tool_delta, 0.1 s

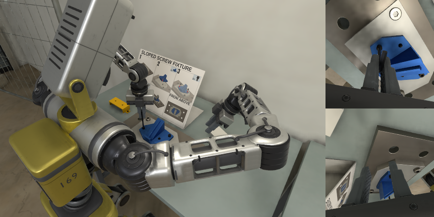R 184 589 605, -49 87 10, -20 0 -98, 30. L -99 583 679, 0 100 -1, 100 0 -2, 5. Base. Camera 713, -1 63 78, 100 1 0

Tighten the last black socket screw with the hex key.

R500500500 L501499500500500500495 B500500500
